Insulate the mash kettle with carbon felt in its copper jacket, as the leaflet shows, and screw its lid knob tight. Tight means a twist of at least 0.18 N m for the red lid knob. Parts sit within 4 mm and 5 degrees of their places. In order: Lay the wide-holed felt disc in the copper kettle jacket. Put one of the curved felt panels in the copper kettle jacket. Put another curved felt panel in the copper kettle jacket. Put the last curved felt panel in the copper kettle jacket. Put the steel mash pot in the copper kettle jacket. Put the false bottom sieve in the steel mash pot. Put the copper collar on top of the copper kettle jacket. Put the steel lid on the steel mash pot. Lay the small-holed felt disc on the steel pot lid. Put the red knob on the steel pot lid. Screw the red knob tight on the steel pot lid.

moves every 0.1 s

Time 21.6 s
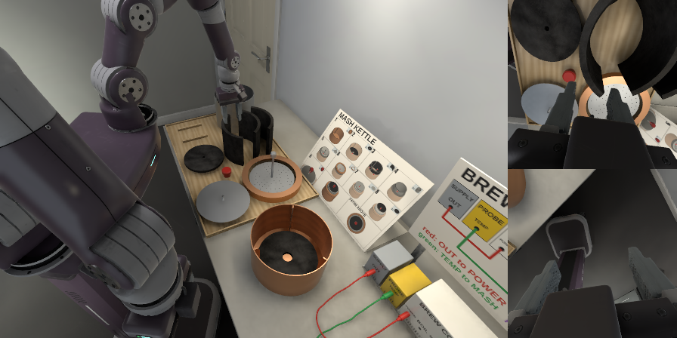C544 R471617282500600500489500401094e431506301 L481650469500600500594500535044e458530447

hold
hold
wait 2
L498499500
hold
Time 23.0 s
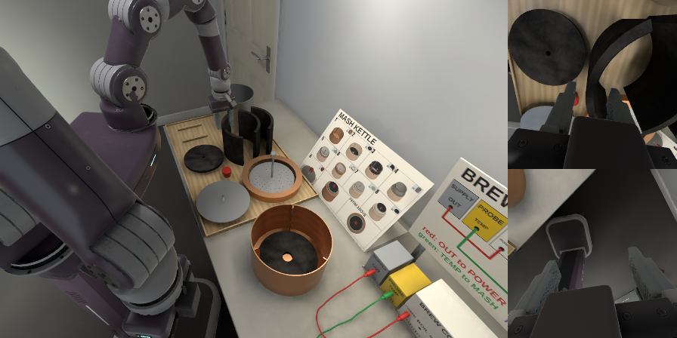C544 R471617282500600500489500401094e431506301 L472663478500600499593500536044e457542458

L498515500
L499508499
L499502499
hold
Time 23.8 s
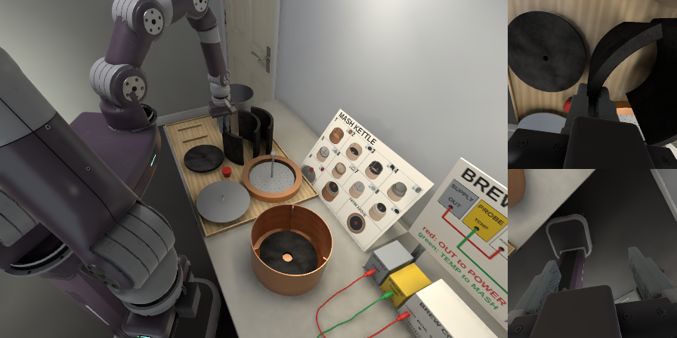C544 R471617282500600500489500401094e431506301 L471669478500600500593500536015e457546460

hold
hold
L499488499
L500477498
L502465491500502500500
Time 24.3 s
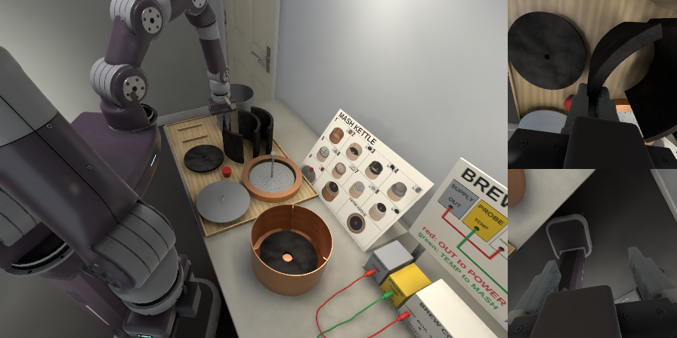C544 R471617283500600500489500401094e431506301 L471664478500600500593500536015e456542458

L505459480500505500500
L511464465500510500500
L516474454500513500500
L518482448499515500500
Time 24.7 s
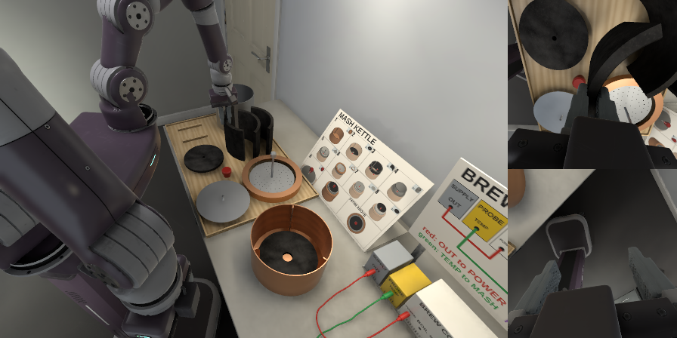C544 R471617282500600500489500401094e431506301 L475651468500600501596500526015e457529445

L518485447499515500500
L517486447499515500500
L516485447499515500500
L517485447499515500500
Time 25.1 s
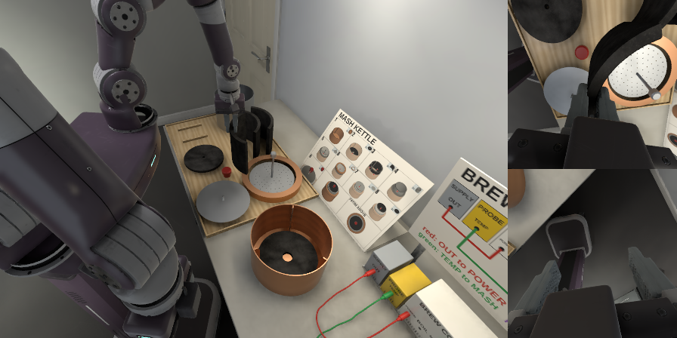C544 R471617282500600500489500401094e431506302 L483644444500600501600500502015e460523430

L518485447498515500500
L517485447498515500500
L517484446499515499500
L518484446499515499500
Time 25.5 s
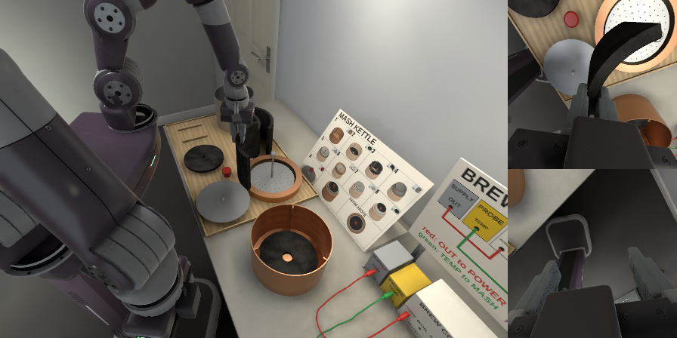C544 R471617282500600500489500401094e431506302 L490638422500600502598500481015e460518415

L519485446498515500500
L518487446498515500500
L518490446499515500500
L518494446499515500500
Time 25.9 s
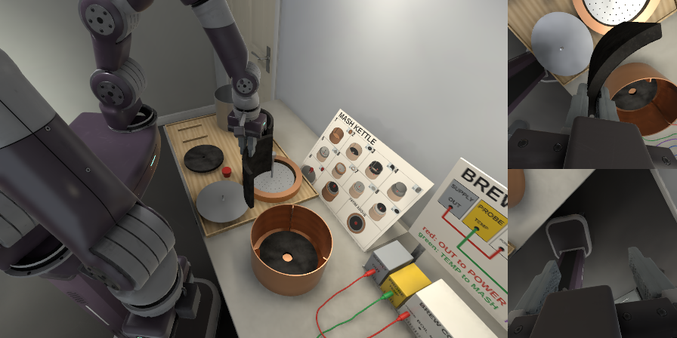C544 R471617282500600500489500401094e431506302 L498633399500600501592501460015e460517402

L518498446498515500500
L517500448498515500500
L515501452499514499500
L512501464499511499500
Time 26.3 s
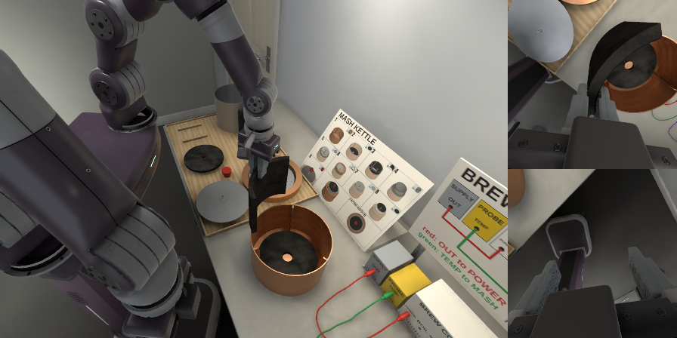C544 R471617282500600500489500401094e431506302 L505633378500600501581501442015e464521391

L508500476499507500500
L504500489499503500500
L501500497
hold
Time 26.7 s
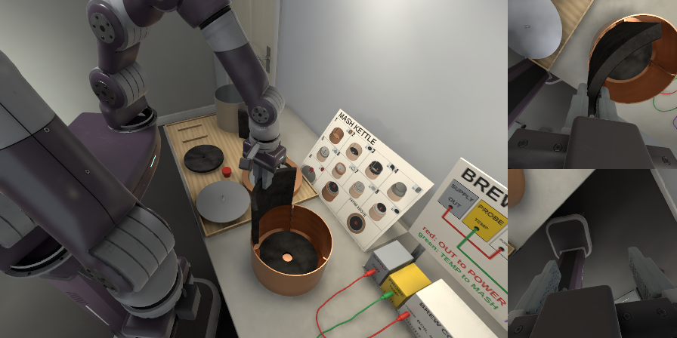C544 R471617282500600500489500401094e431506302 L507633371500600500578500437015e466522388

hold
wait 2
L499499501
hold
hold
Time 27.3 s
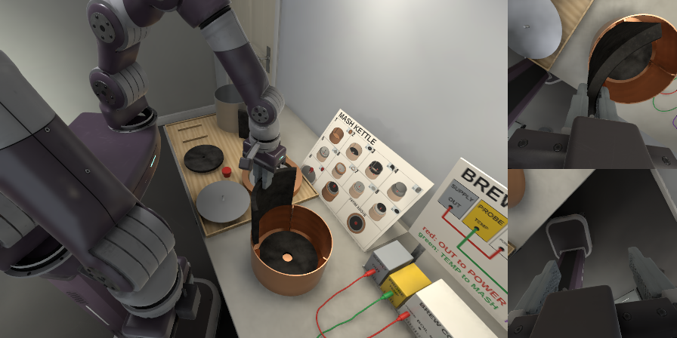C544 R471617282500600500489500401094e431506301 L507633371500600500578500437015e466522388

L499504502500501500500
L500509502500502500500
L500512502
L499513501
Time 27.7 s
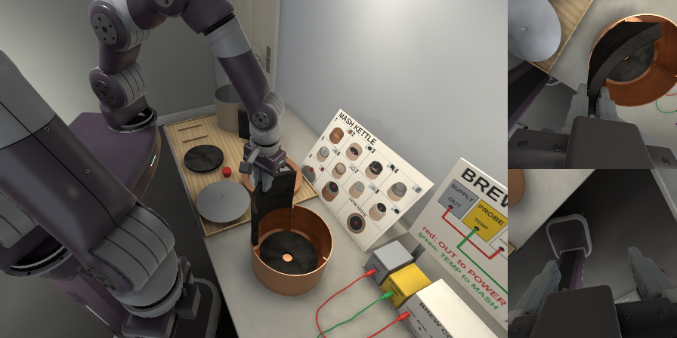C544 R471617282500600500489500401094e431506302 L507637372500600500577501436015e468524387

L499517500
L499521500
L500528501
L500533501
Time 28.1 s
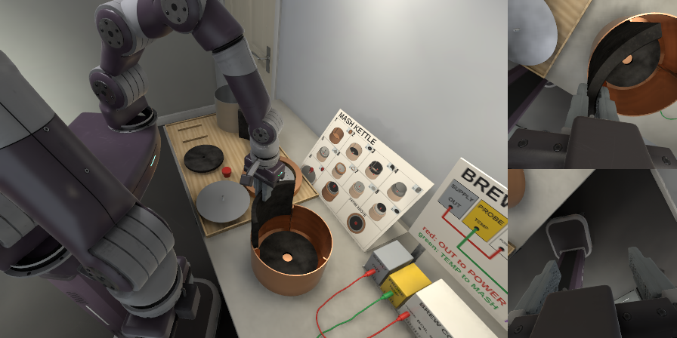C544 R471617282500600500489500401094e431506302 L508648371499600501577501436015e472530385

L500535501
L499535501
L499534501
L498531501
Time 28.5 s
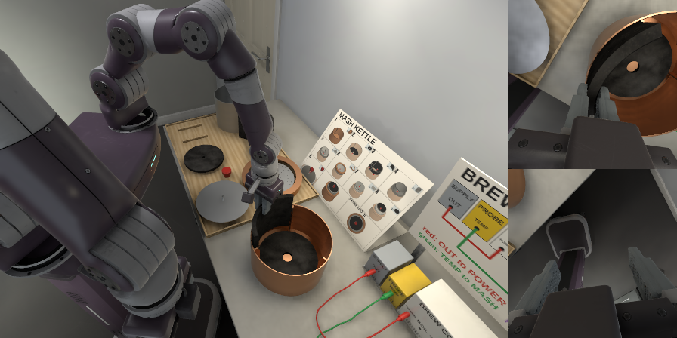C544 R471617282500600500489500401094e431506302 L508663372499600501577501436015e479542383

L498523501
L499515501
L499510501
L499506501
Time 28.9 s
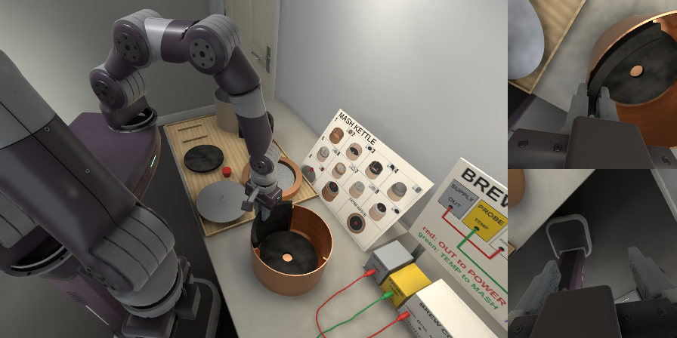C544 R471617282500600500489500401094e431506302 L508670372500600500577500436015e482548382

L499503501
hold
L499501501500500500500
hold
hold
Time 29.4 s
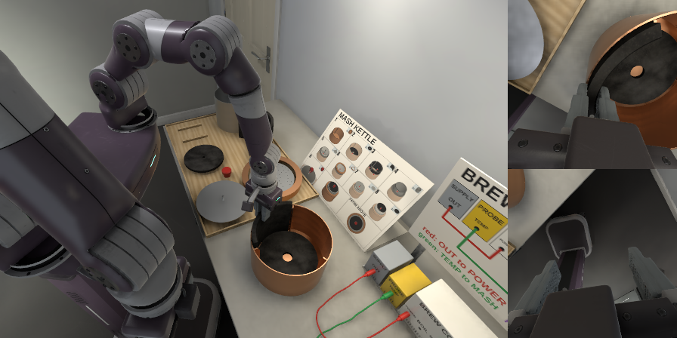C544 R471617282500600500489500401094e431506301 L508670372500600500577500436015e482549382

L499500501500500500514
L499500501500500500512
hold
L499498500
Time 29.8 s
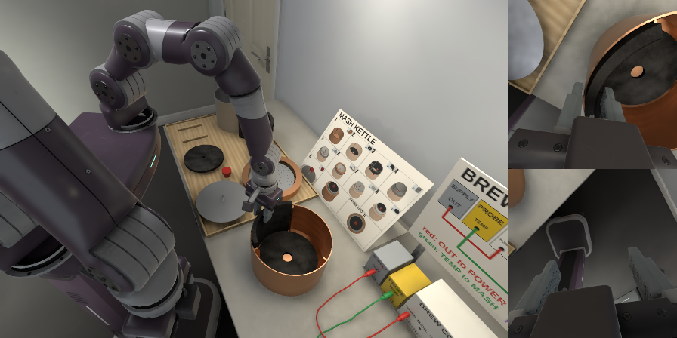C544 R471617282500600500489500401094e431506302 L508670372499600500577501436027e482549382

hold
L499496501
L499489501
L498480503500501500500
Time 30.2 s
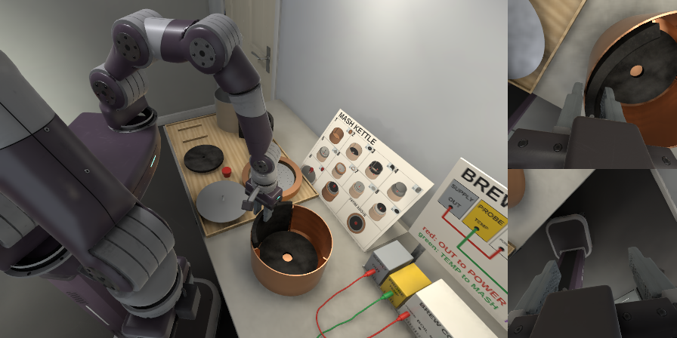C544 R471617282500600500489500401094e431506302 L508669372499600500577501436027e481547382

L497472514500503500500
L495469527500507500516
L492477540500510500500
L491488549500513501500
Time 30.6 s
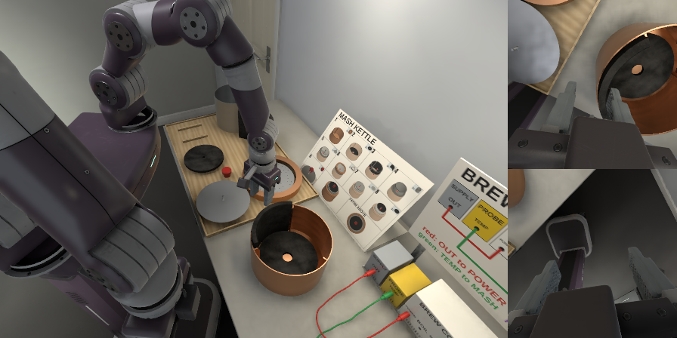C544 R471617282500600500489500401094e431506301 L506657381500600500570500429043e477537390

L490495553500514501500
L490497554501514500500
L489497554501514500500
L489497555501515500500
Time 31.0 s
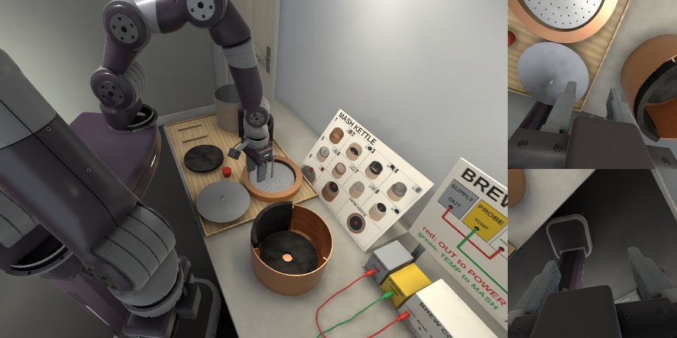C544 R471617282500600500489500401094e431506301 L503656401500600499557500418043e476533405

L489497555501515500500
L490497556501514500500
L490497556501514500500
L491497555501514500500
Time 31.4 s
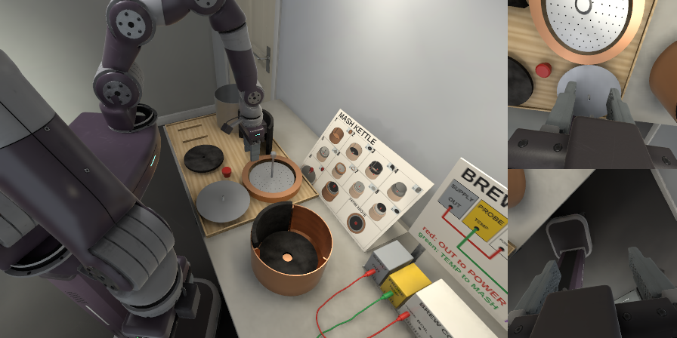C544 R471617282500600500489500401094e431506301 L499654426500600499536499407043e474532421

L491497554501514500500
L490497554502515500500
L490497554502515500500
L490496554501514500500
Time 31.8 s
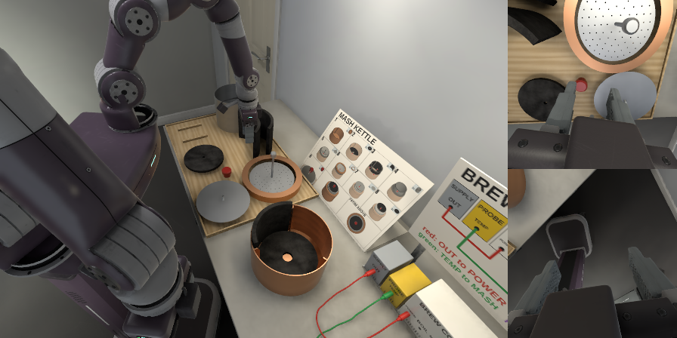C544 R471617282500600500489500401094e431506301 L496653449500600499515499401043e469533435

L490496555501514500500
L489496556501514501500
L490496556501514500500
L490497555501515500500
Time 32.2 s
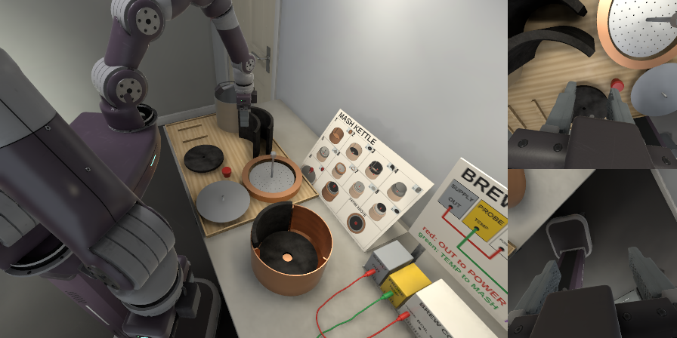C544 R471617282500600500489500401094e431506301 L493652472500600499495499400043e464536447

L490497555502515500500
L489496554502514500500
L489496550501513500500
L491496545501512500500
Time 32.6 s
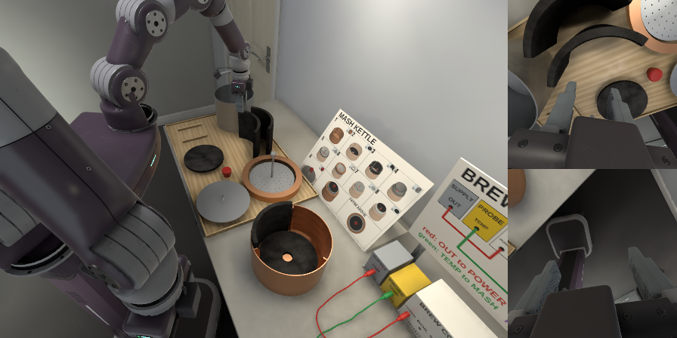C544 R471617282500600500489500401094e431506301 L489651494500600499475499403043e460541458

L493497535501510500500
L495498523501506500500
L497499511501503500500
L499498503
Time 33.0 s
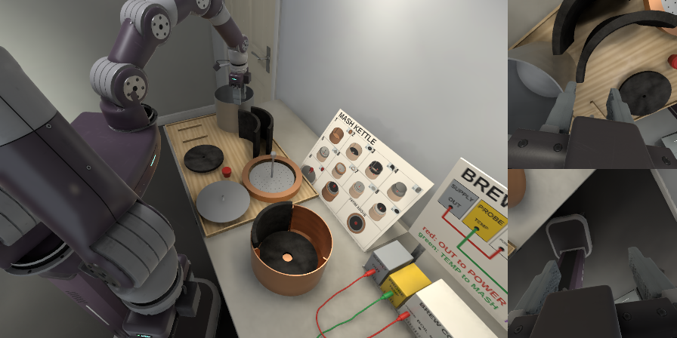C544 R471617283500600500489500401094e431506301 L487650505500600499465499406043e458545463

hold
hold
hold
hold
hold
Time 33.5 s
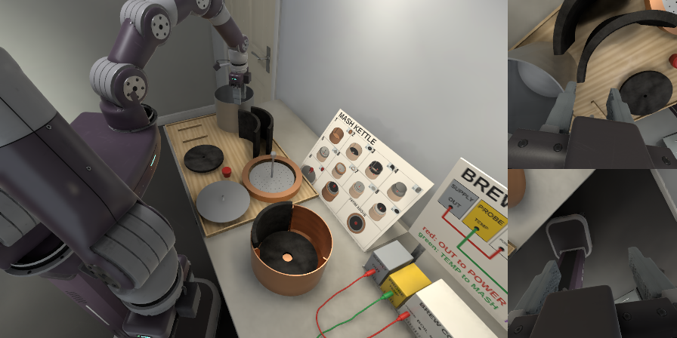C544 R471617282500600500489500401094e431506301 L488650505500600500465500406043e458545463

L499499498
hold
hold
hold
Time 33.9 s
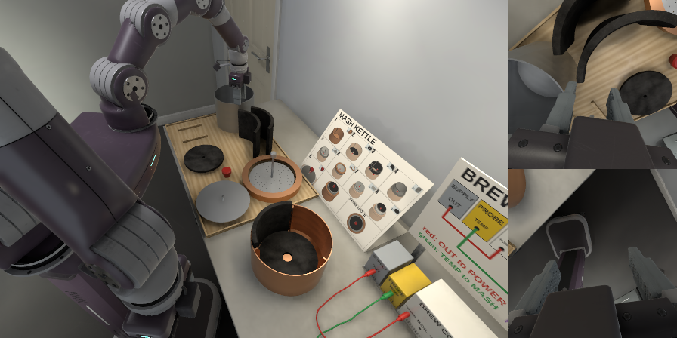C544 R471617282500600500489500401094e431506301 L488650505500600500465500406043e458545463

L501506502
L502515505
L504524508
L505529510
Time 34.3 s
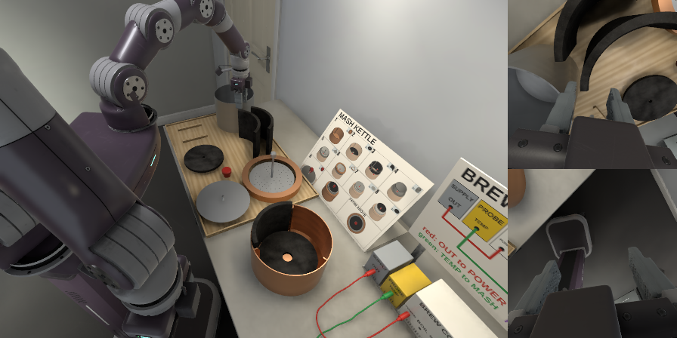C544 R471617282500600500489500401094e431506301 L489658507500600499465499406043e460551466

L504528508
L501523504
L500517501
L499512499
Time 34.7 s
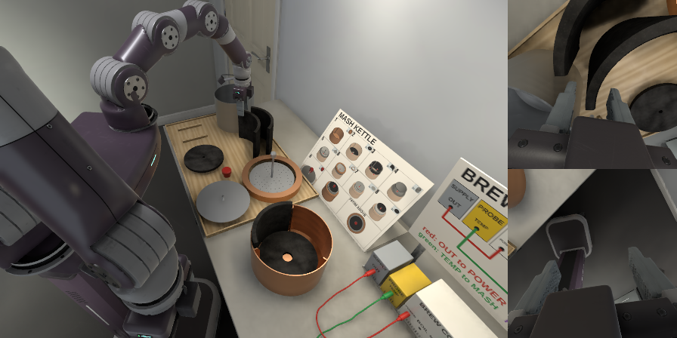C544 R471617282500600500489500401094e431506301 L490667509500600499465499406043e462561468

L499506499
hold
hold
L499499499500500500466
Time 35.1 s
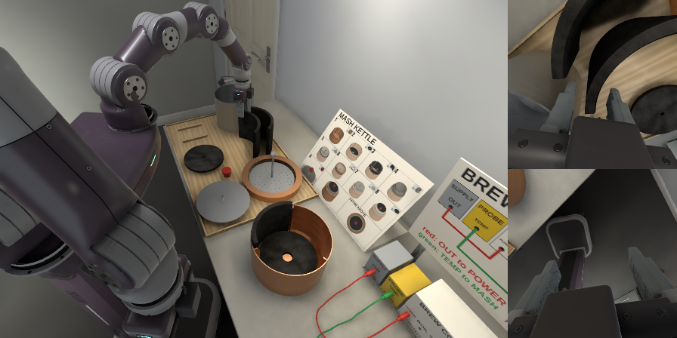C544 R471617282500600500489500401094e431506301 L490669510500600500465500406041e462563469

hold
hold
L499498499
hold
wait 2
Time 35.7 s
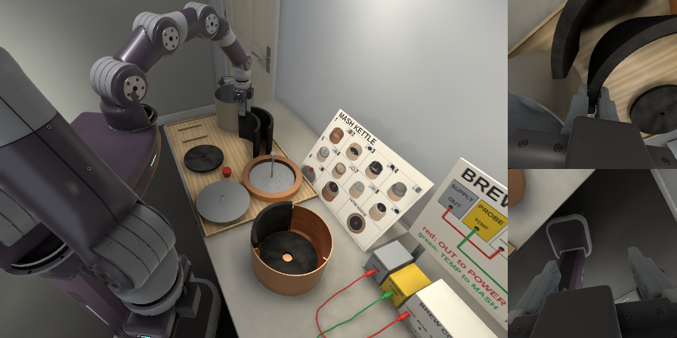C544 R471617282500600500489500401094e431506301 L490669509500600500465500406015e462562469

L499488499
L499476499
L499462497
L500452495
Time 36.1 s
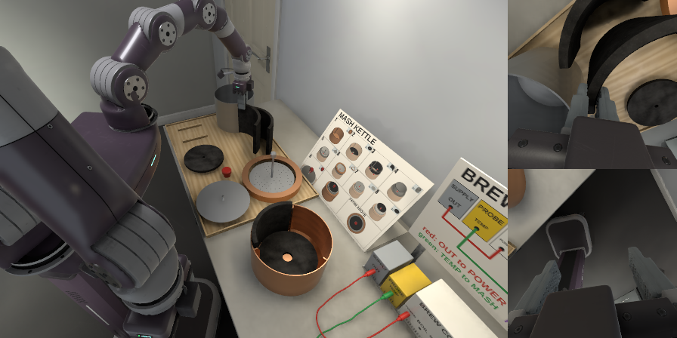C544 R471617282500600500489500401094e431506301 L490658509500600500465500406015e461556467

L502445492
L503445487
L505446483
L508448478
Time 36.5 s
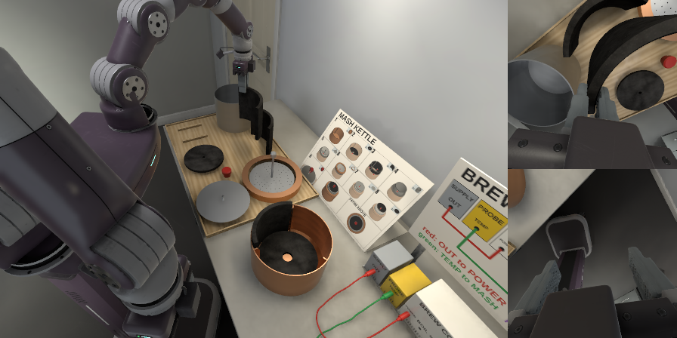C544 R471617282500600500489500401094e431506301 L492635504500600500465501406015e458539460

L512461468
L515474457
L518487449499501500500
L519494446
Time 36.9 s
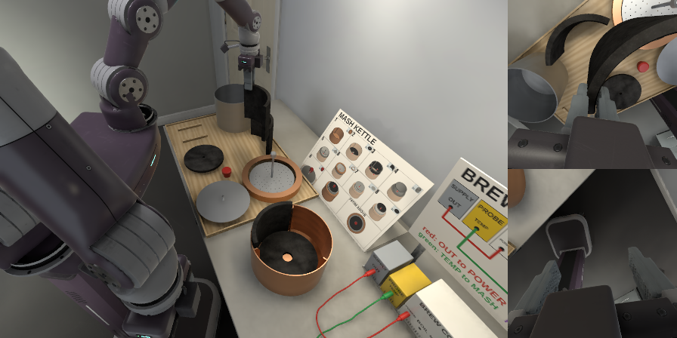C544 R471617282500600500489500401094e431506301 L499626486500600500465500407015e459528448

L520498446499501500500
L519499446
L519500446499501500500
L520500446
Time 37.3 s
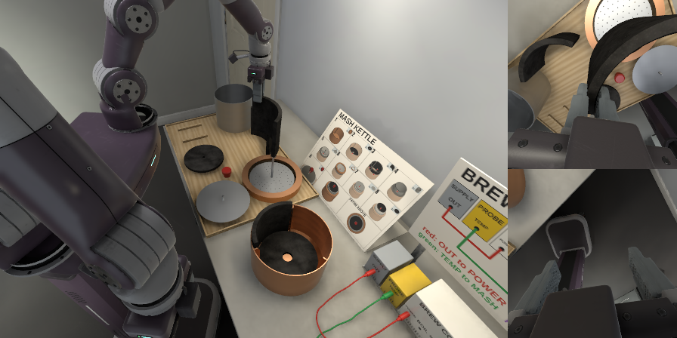C544 R471617282500600500489500401094e431506302 L507626463500600501464500407015e463524436

L519499446
L518499446499501499500
L519499446
L519499447499501500500
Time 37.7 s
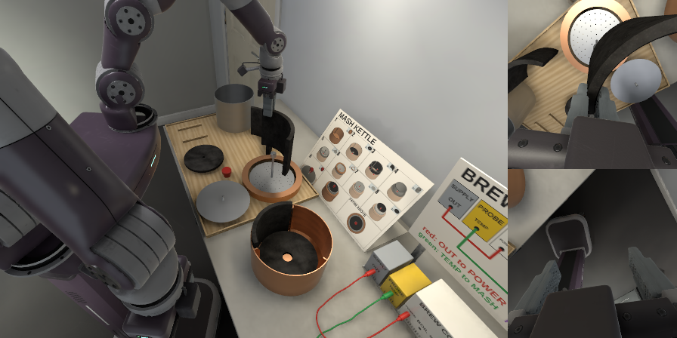C544 R471617282500600500489500401094e431506302 L514626444500600501463501407015e466522425

L519499447
L519499445
L520500445499501499500
L520500447
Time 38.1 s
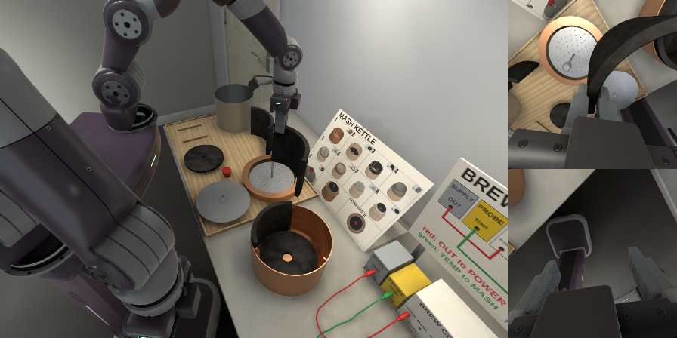C544 R471617282500600500489500401094e431506302 L523626419500600501462501408015e470523414

L519499447
L519499447499501500500
L520499447
L520500448
